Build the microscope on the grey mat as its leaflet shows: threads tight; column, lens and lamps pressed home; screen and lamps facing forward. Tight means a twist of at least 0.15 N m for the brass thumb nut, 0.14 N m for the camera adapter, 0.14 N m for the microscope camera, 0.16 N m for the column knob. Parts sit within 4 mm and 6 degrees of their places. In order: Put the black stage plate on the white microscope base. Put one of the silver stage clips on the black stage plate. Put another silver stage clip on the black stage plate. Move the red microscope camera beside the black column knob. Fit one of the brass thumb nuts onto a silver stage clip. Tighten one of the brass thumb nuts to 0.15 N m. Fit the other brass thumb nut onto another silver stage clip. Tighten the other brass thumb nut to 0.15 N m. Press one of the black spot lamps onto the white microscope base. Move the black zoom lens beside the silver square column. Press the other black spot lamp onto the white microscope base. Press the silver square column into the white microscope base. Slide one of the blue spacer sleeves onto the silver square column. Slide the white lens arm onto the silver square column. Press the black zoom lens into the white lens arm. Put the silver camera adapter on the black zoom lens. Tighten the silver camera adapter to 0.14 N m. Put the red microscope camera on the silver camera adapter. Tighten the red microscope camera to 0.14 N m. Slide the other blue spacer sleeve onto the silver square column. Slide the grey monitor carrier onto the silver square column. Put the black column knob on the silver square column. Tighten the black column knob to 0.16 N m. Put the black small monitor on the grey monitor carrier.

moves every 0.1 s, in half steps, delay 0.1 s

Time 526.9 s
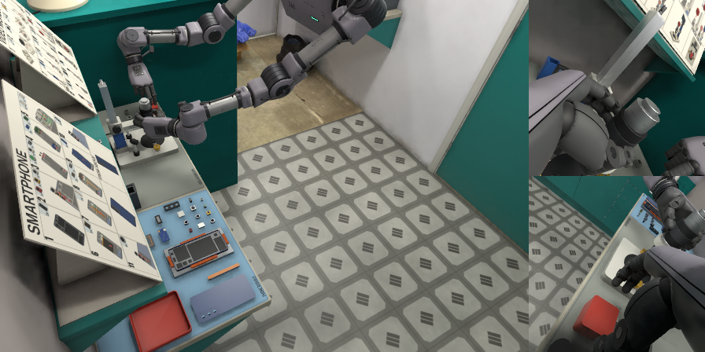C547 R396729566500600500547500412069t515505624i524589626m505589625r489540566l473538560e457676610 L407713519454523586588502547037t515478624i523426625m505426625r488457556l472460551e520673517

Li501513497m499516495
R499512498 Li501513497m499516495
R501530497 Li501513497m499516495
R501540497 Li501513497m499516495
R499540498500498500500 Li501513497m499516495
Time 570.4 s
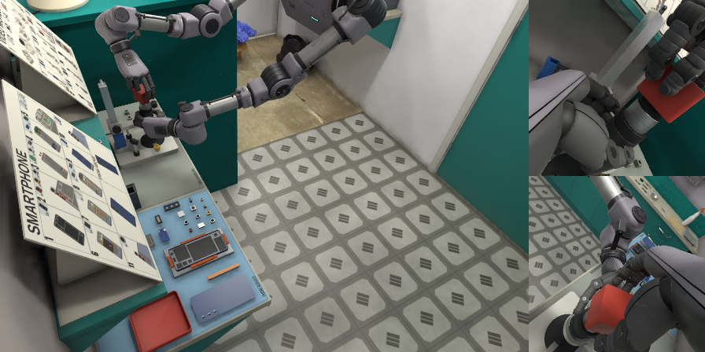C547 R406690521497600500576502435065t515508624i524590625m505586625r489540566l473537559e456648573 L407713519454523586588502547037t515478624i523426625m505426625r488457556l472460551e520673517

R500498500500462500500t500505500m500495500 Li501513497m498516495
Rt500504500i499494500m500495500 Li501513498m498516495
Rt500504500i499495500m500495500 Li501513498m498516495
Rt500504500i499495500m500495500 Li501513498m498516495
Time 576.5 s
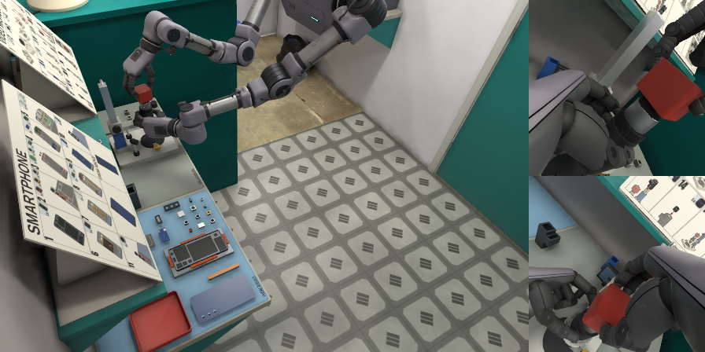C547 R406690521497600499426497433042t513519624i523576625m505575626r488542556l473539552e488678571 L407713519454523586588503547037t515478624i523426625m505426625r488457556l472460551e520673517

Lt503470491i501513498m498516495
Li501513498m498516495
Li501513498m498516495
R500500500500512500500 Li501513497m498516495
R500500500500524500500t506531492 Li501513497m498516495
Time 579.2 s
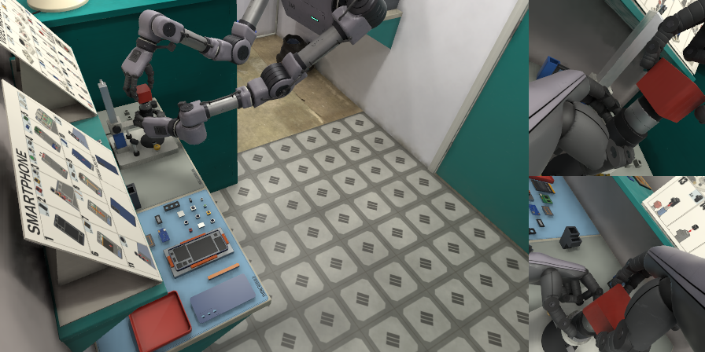C547 R407690520496600500462499408065t514507624i524589625m505585625r489541561l473538555e479677576 L407713519454523586588502547037t515478624i523426625m505426625r488457556l472460551e520673517

R500498500502406499500i501507500r500499504l500499504 Li501513497m498516495
R498498501502408499500t500504500i500497500m500498499r500500503l500500503 Li501513497m498516495
R499498503502404499500t500507501i499492501m500495500 Li501513497m498516494
R500498500502412499500t500507500 Li501513497m498516494
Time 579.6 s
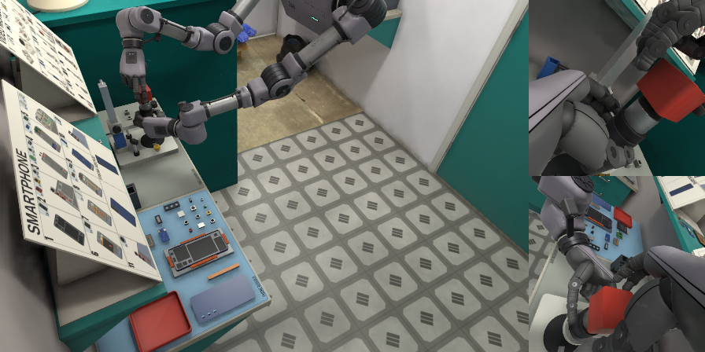C547 R407690521496600500532501405069t515506624i525593625m505588625r489540565l473538559e464667579 L407713519454523586588502547037t515478624i523426625m505426625r488457556l472460551e520673517

R500498500502446499500t500505500i499494500m500495500 Li501513498m498516495
Rt500503500m500495500 Li501513497m498516495
Rt500504500i500496500m500495500 Li501513497m498516495
Rt500504500i500495500m500495500 Li501513497m498516495
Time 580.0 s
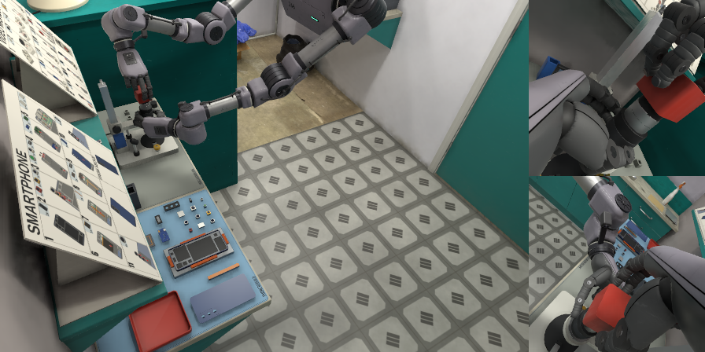C547 R407690521496600500554502416058t515512624i524587625m505582625r489540566l473538559e460660577 L407713519454523586588502547037t515478624i523426625m505426625r488457556l472460551e520673517

Ri500495500m500495500 Li501513498m498516495
R500500500500502500500t500504500i500495500m500495500 Li501513498m498516495
Rt500504500i500495500m500495500 Li501513498m498516495
Ri500495500m500495500 Li501513497m498516495
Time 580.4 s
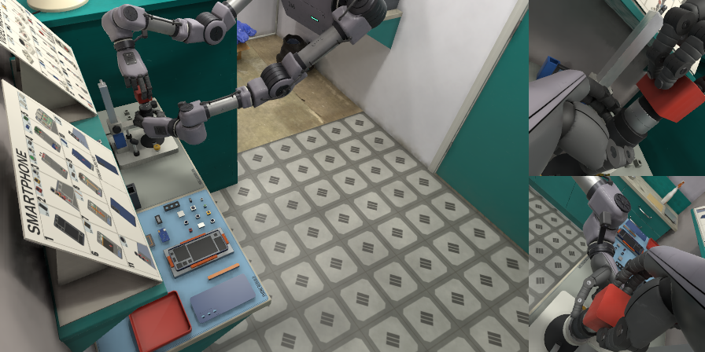C547 R407690521496600500553502415048t515516624i524581625m505577625r489540566l473538559e460660577 L407713519454523586588502547037t515478624i523426625m505426625r488457556l472460551e520673517

Rt500499500i500495500m500500499 Li501513497m498516495
Ri500495500m500501500 Li501513497m498516495
Ri500495500 Li501513497m498516495
R500500500500502500500t500504500i500498500m500498500 Li501513497m498516494
Rt501516498i499493499m500492498r500500498l500500498 Li501513497m498516494
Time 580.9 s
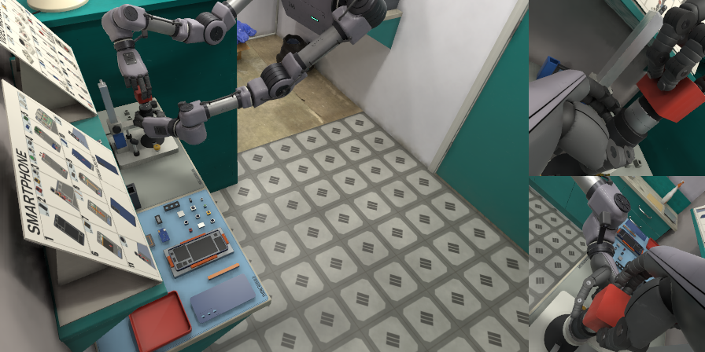C547 R407690521496600500553502415047t515515624i523576626m505578625r489540566l473538559e460660577 L407713519454523586588502547037t515478624i523426625m505426625r488457556l472460551e520673517

Rt502528494i499487497m500487496r500500497 Li501513498m498516495
Rt503531491i499484496m500485495l500500497 Li501513497m498516495
Rt503532491i499482496m500484495r500500497 Li501513497m498516495
Rr500500497l500500498 Li501513497m498516495
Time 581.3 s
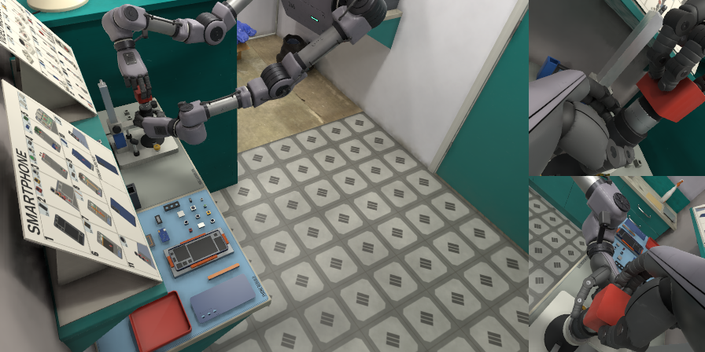C547 R407690521496600500552502415042t515518624i523575625m505576625r489540563l473538557e460660577 L407713519454523586588502547037t515478624i523426625m505426625r488457556l472460551e520673517

R500500500500502500500l500500498 Li501513498m498516495
R500500500498516501500r500500497l500500498 Li501513498m498516495
R500500500497530499500 Li501513498m498516495
R500500500499524498500r500501497l500501498 Li501513497m498516495
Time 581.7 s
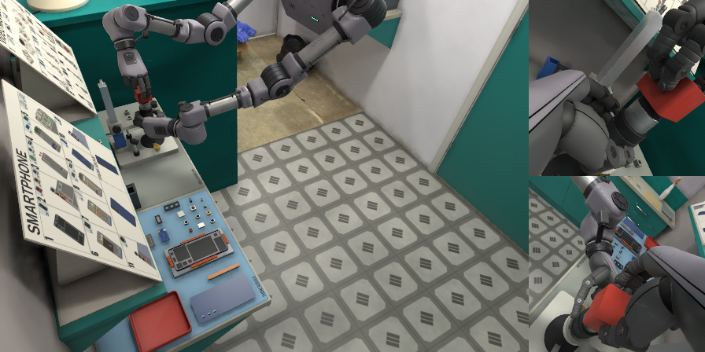C547 R407690521496600500545501411042t513518624i523575625m505576625r489540559l473538555e462664578 L407713519454523586588502547037t515478624i523426625m505426625r488457556l472460551e520673517

Li501513497m498516495
Li501513497m498516495
Rt508531491i499484496m500483495r500501499l500501498 Li501513497m498516494
R497500499498502501500 Li501513497m498516494
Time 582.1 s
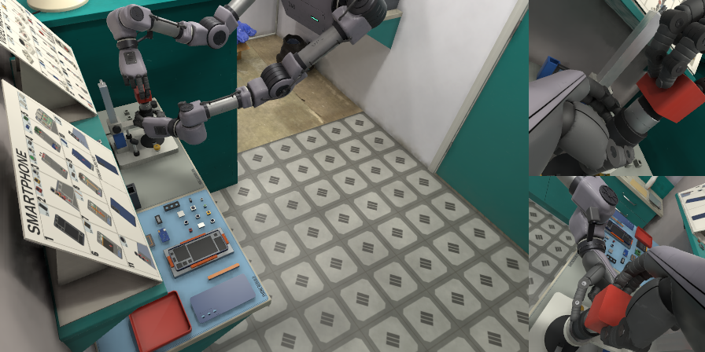C547 R407690521497600500539501408042t512518624i523574625m505576625r488541557l473539553e462664578 L407713519454523586588502547037t515478624i523426625m505426625r488457556l472460551e520673517

R497500499498506501500 Li501513497m498516494
R498500501500512500500r500501499l500501499 Li501513498m498516495
Li501513498m498516495
Li501513498m498516495
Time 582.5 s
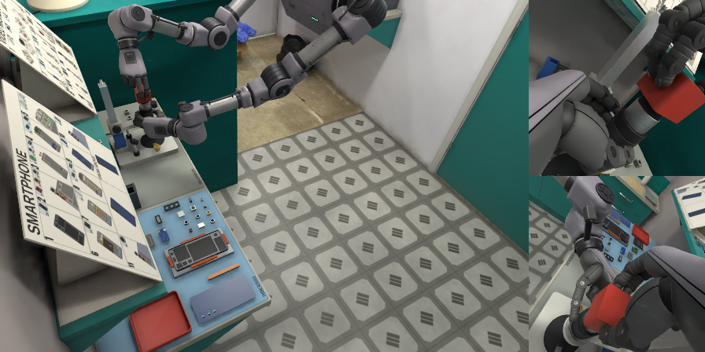C547 R407690521497600500535501406042t514518624i523575625m505576625r488543556l472540551e463666579 L407713519454523586588502547037t515478624i523426625m505426625r488457556l472460551e520673517

Li501513497m498516495
Li501513497m498516495
Li501513497m498516495
Rt506526494i499486498m500487497 Li501513497m498516495
R500498500t502510499i500495499m500495499 Li501513497m498516494
Rt500499500i500501500m500501500 Li501513497m498516494
Li501513498m498516495
Ri500501500 Li501513498m498516495
Rt501500500m500501500 Li501513497m498516495
Rt500498500i500502500m500502500 Li501513497m498516495
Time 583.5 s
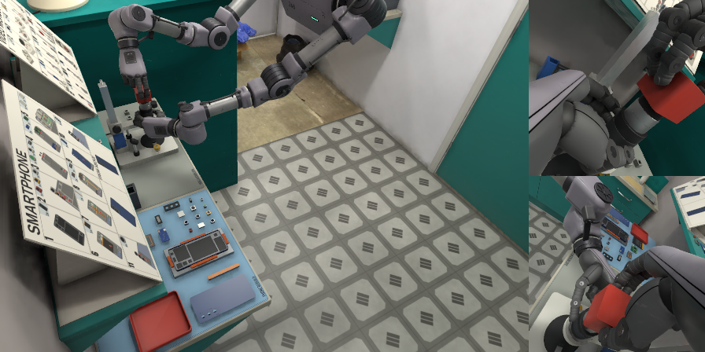C547 R407690521497600500534501406047t513516624i523577625m505578625r488543556l472540551e463666579 L407713519454523586588502547037t515478624i523426625m505426625r488457556l472460551e520673517

R500498500t501493500i501506500m500506500r500499502l500499502 Li501513497m498516495
R500494500t501490500i501510500m500509500r500499505l501498505 Li501513498m498516495
R502484499i501509500m500509500r500499506l501498506 Li501513498m498516495
R503474501m500505500r500499505l500498505 Li501513498m498516495
R502466499t501499500m500501500r500499505l500500504 Li501513497m498516495
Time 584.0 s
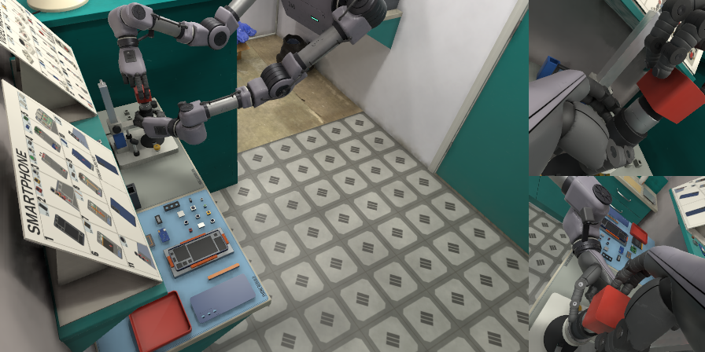C547 R407687521497600500534501406066t514507624i524587625m505588625r488541561l473538556e463665578 L407713519454523586588502547037t515478624i523426625m505426625r488457556l472460551e520673517

R500464500r500499504 Li501513497m498516495
R500474500l500500502 Li501513497m498516495
Li501513497m498516494
Rr500500501 Li501513498m498516495
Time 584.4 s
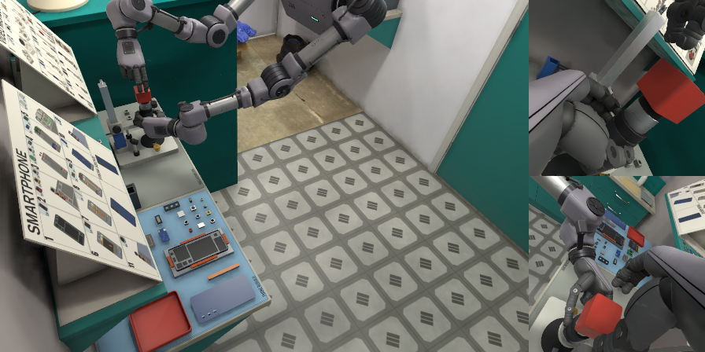C547 R407681521497600500534501406067t515506624i524588625m505588625r489540565l473538559e462663578 L407713519454523586588502547037t515478624i523426625m505426625r488457556l472460551e520673517

Li501513498m498516495
Li501513497m498516495
Lt502476493i500511498m499513496
Lt501491498i501504499m499505499
L501500497t500501500i500499500m500499500
hold
Li500499500m500499500
Lt500500499i500499500
Lt500502500i500497500m500498500
Lt500507500i501494500m500494500r500501502l500501502
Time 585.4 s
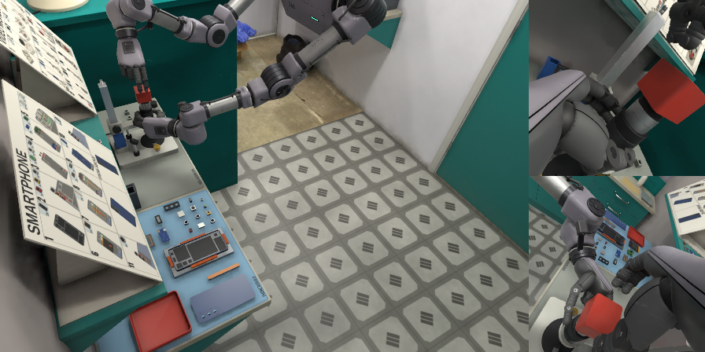C547 R407681521497600500534501406067t515506624i524588625m505588625r489540566l473537560e462663578 L407713519454523586588502547042t515481624i523424625m505424625r488457556l472460551e520673517

Lt500511500i501492500m500491500r500501505l500501504
Lt500511500i501490500m500489500r500501505l501502505
Lt500510500i501489500m500489500r500501505l500501505
Lt500510500i501489500m500489500r500501505l500501504
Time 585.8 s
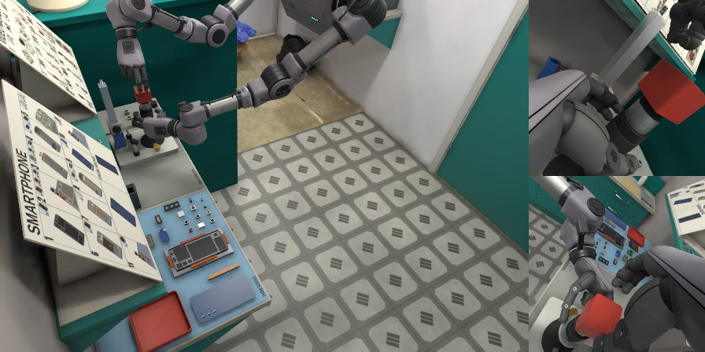C547 R407681521497600500534501406067t515506624i524588625m505588625r489540566l473537560e462663578 L407713519454523586588502547063t515492624i524414625m505414626r488458561l473462556e520673517

Lt500507500i501494500m500494500r500501504
Li500498500m500498500r500501503l500500502
L502498499i500501500l500500501
L511494482
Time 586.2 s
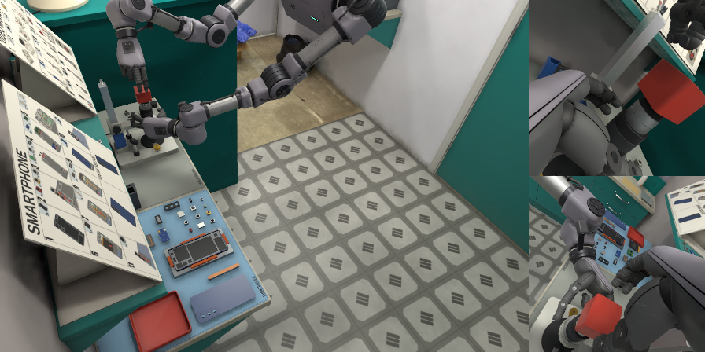C547 R407681521497600500534501406067t515506624i524588625m505588625r489540566l473537560e462663578 L407713518454523586588502547079t515500624i525406625m505406626r489459565l473462559e521674517

L524492461
L545496446496502498500
L567508448493506495500
L583522464489508493500
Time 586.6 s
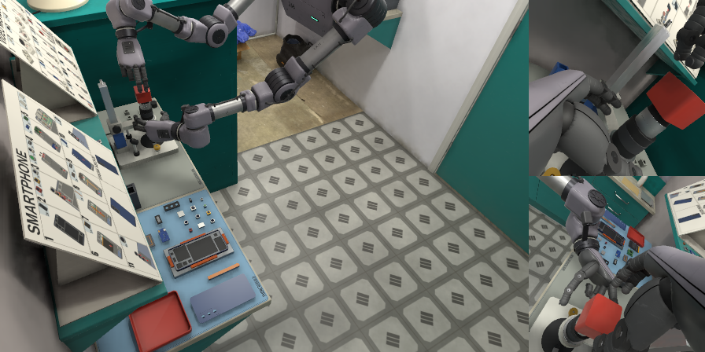C547 R407681521497600500534501406067t515506624i524588625m505588625r489540566l473537560e462663578 L414712510455525586589502546079t515500624i525407625m505406626r489460566l473462559e529681516

L590534480488508491500
L593540493487508489500
L594540495484506488500
L595538496483506487500
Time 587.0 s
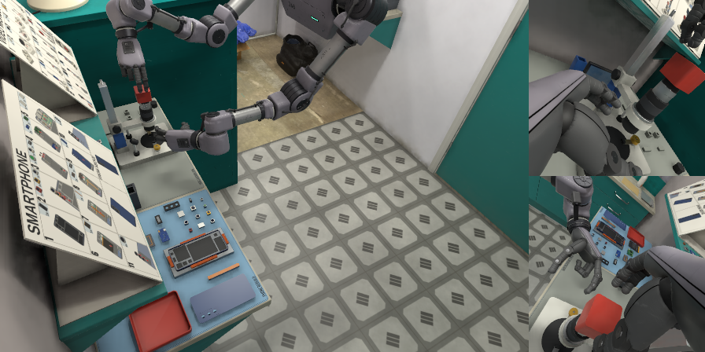C547 R407681521497600500534501406067t515506624i524588625m505588625r489540566l473537560e462663578 L434720505462537585591500541079t515500624i525407625m505406626r489460566l473462559e543692521

L596538498483506487500
L597536500482504485500
L598534502482502485500
L599532501483502487500
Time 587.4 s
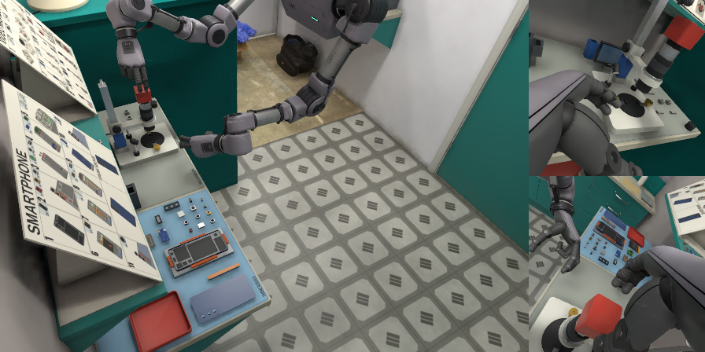C547 R407681521497600500534501406067t515506624i524588625m505588625r489540566l473537560e462663578 L456728505469552579592495540079t515500624i525407625m505406626r489460566l473462559e558699528

L599528501483504487500
L599526503482504485500
L600526505482502485500
L600524505480502486500
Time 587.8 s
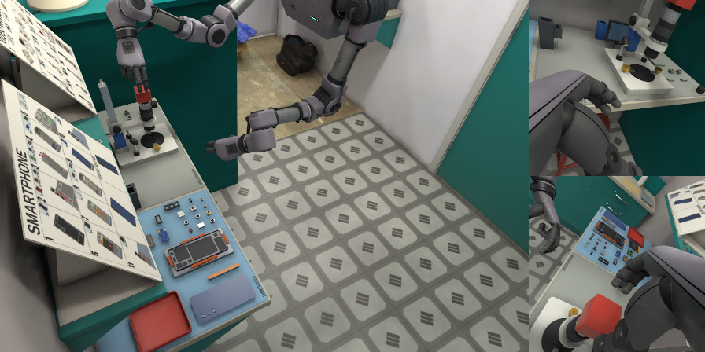C547 R407681521497600500534501406067t515506624i524588625m505588625r489540566l473537560e462663578 L478734505476566571591491540079t515500624i525407625m505406626r489460566l473462559e574703535

L602524506480502486500
L601522507482502485500
L598522506482502485500
L598524506480502486500
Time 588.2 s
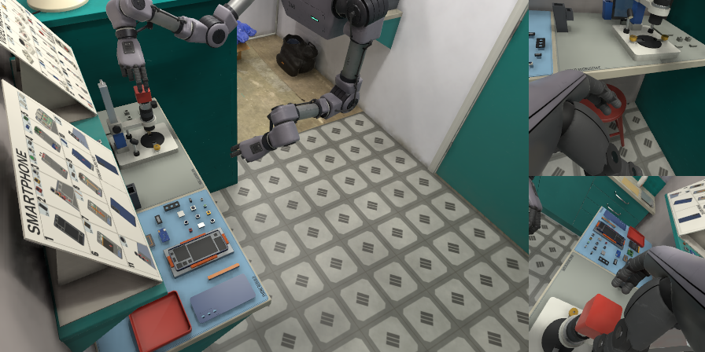C547 R407681521497600500534501406067t515506624i524588625m505588625r489540566l473537560e462663578 L500740505484578561590487541079t515500624i525407625m505406626r489460566l473462559e592702542

L598526506480502486500
L598528506481500483500
L596528507483500482500
L596532507483498482500
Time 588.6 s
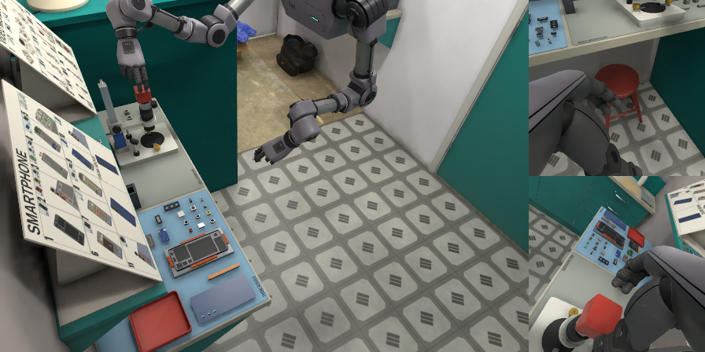C547 R407681521497600500534501406067t515506624i524588625m505588625r489540566l473537560e462663578 L523746506494587549588482543079t515500624i525407625m505406626r489460566l473462559e608698549

L597536504483498482500
L598538506482498480500
L595536505482498480500
L596534507485498481500
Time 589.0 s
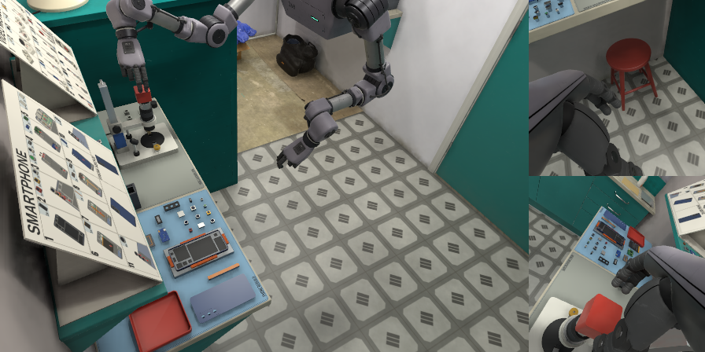C547 R407681521497600500534501406067t515506624i524588625m505588625r489540566l473537560e462663578 L544754507505593536585476548079t515500624i525407625m505406626r489460566l473462559e623690555

L596532507485500481500
L600526509482502480500
L599520512482504480500
L599508512484506479500
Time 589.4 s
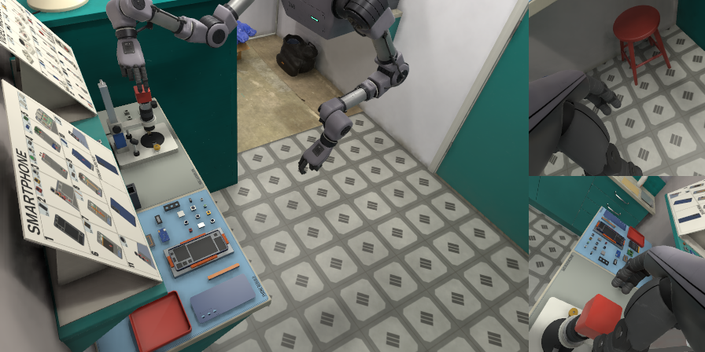C547 R407681521497600500534501406067t515506624i524588625m505588625r489540566l473537560e462663578 L566760508519595525581471550079t515500624i525407625m505406626r489460566l473462559e635680561

L599496512484508479500
L578486511487508485500
L549482509490508490500
L524486502
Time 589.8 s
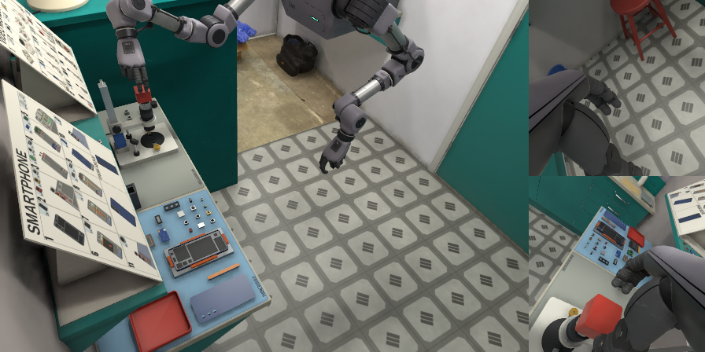C547 R407681521497600500534501406067t515506624i524588625m505588625r489540566l473537560e462663578 L586759510532594513580466549079t515500624i525407625m505406626r489460566l473462559e644669565

hold
hold
hold
R515490489501504497500t500501500i500499500m500499500
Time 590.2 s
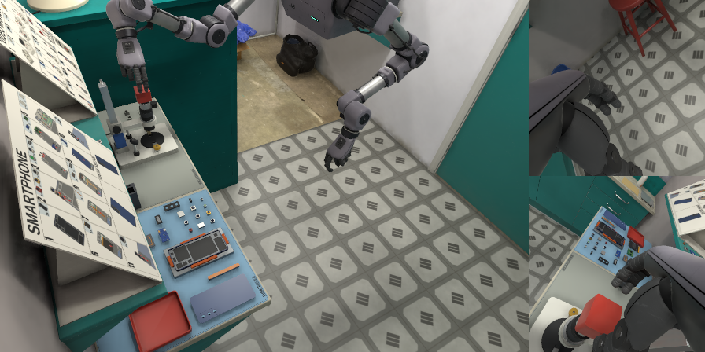C547 R407681521497600500534501406067t515506624i524588625m505588625r489540566l473537560e462663578 L587757510533594511580466549079t515500624i525407625m505406626r489460566l473462559e645668564

R534484476502510492500t500505500i500495500m500495500
R554502457502518487500
R565528449502524483500t500505500i500495500m500495500
R563550445497530483500t499500500i500499500m500499500
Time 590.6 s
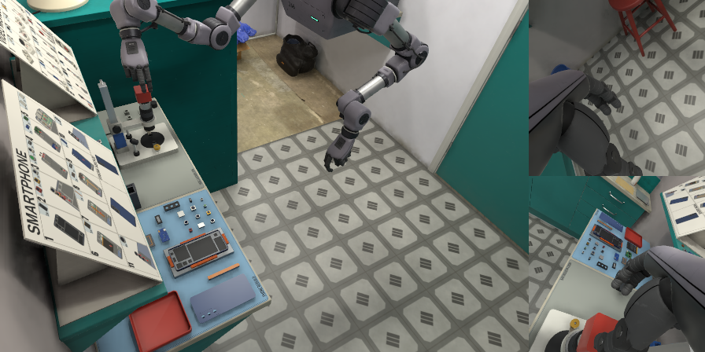C547 R416681514504600501525500403058t515510624i524583625m505583625r489540566l473537560e470666572 L587757510533594511580466549079t515500624i525407625m505406626r489460566l473462559e645669564

R547564450495532487500t500506500i500497500m500497500r500500499l500500499
R539576452494534490500t500501500i500499500m500498500r500499500l500501500
R536580454494534490500t500502500l500501500
R531564466495526491500t500509499i500495500m500495499r500500499l500500499
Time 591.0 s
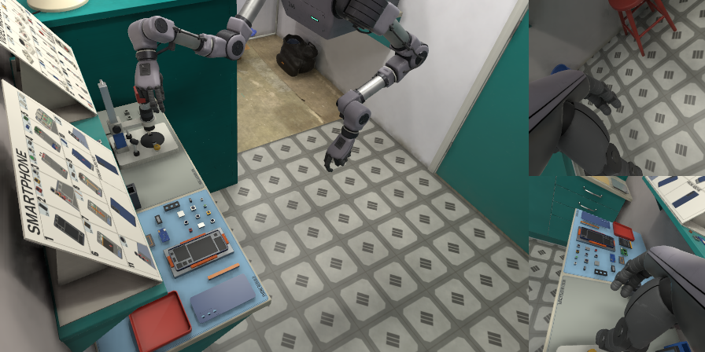C547 R427695503514599495500495400053t515513624i524581625m505581625r489540566l473538559e483675570 L587757510533594511580466549079t515500624i525407625m505406626r489460566l473462559e645669564

R524538477496516493500t500501500i500499500m500499500r500501500l500499500
R514518488496510498500t500499500
Rr500500501l500500501
Rm500501500
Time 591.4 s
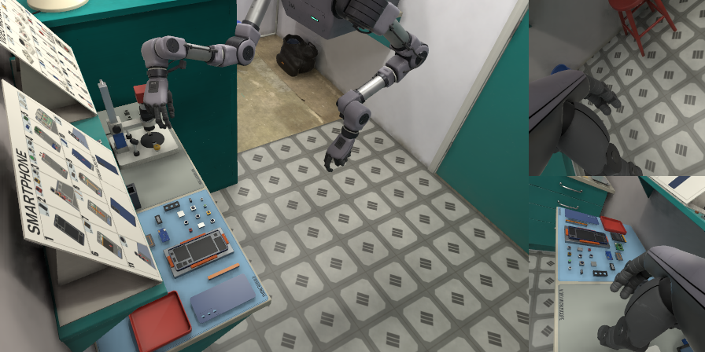C547 R431703498517598491488493401049t515515624i523579625m505579625r489540566l473537559e488677570 L587757510533594511580466549079t515500624i525407625m505406626r489460566l473462559e645668564

R498500501
hold
hold
B503501504
B511503514
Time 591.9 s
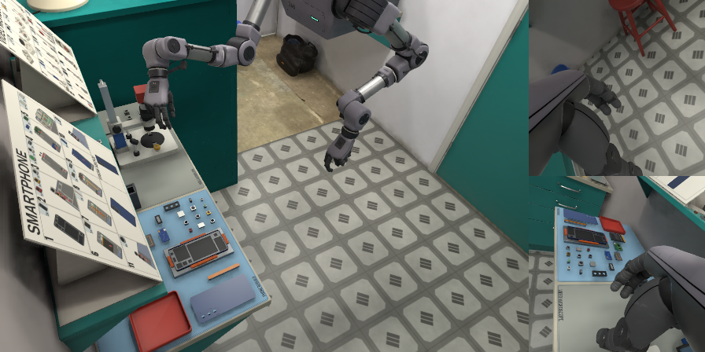C547 R431703498517598491489493401051t515514624i523580625m505580625r489540566l473538560e488677569 L588757510533594511580466549079t515500624i525407625m505406626r489460566l473462559e645668564

B522507529
B533512544
B541516556
B547518564
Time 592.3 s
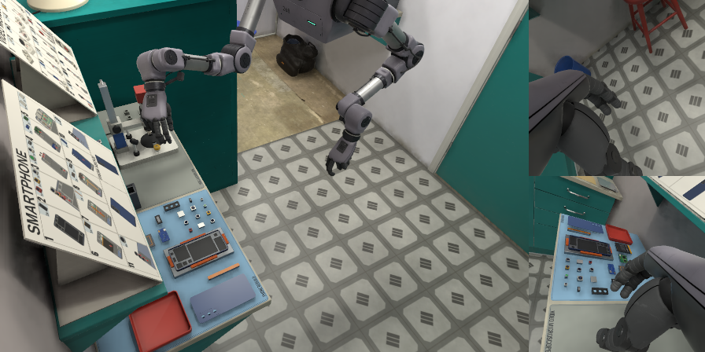C547 R435703472518598493501493400051t515514624i523580625m505580625r489540566l473538560e483677549 L589757503531594515574466558079t515500624i525407625m505406626r489460566l473462559e639668564

B552520571
B552520571
B550519568
B546517563
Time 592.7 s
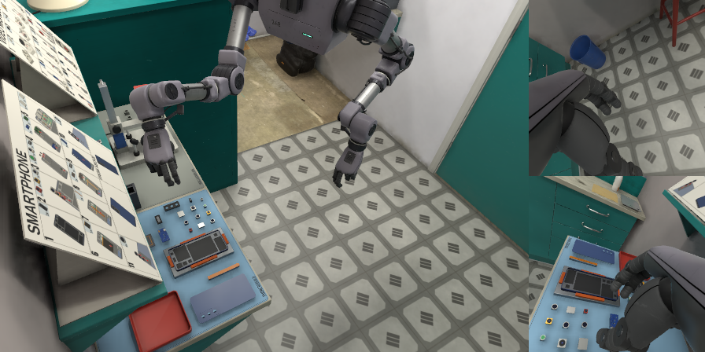C547 R449703427519598497522493403051t515514624i523580625m505580625r489540566l473538560e479677513 L593757490527594522559466573079t515500624i525407625m505406626r489460566l473462559e629668560

B539514553
B530511541
B519507527
B508503512
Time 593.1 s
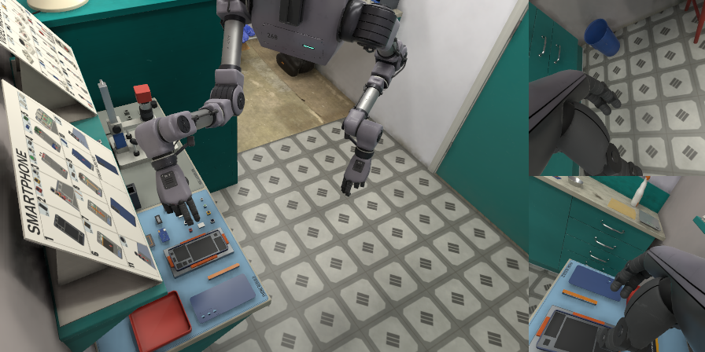C547 R463703401519598500535493407051t515514624i523580625m505580625r489540566l473538560e481677490 L597757482524594525549466580079t515500624i525407625m505406626r489460566l473462559e624668557

hold
hold
hold
hold
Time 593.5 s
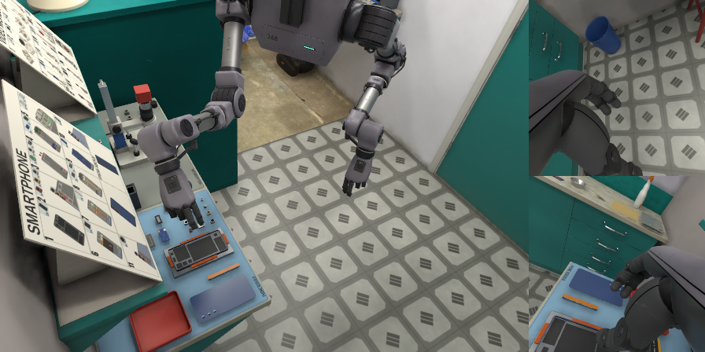C547 R463703401519598500535493407051t515514624i523580625m505580625r489540566l473538560e481677490 L597757483524594525549466580079t515500624i525407625m505406626r489460566l473462559e624668557

hold
hold
R480498509502506503500
R458500519504514507500
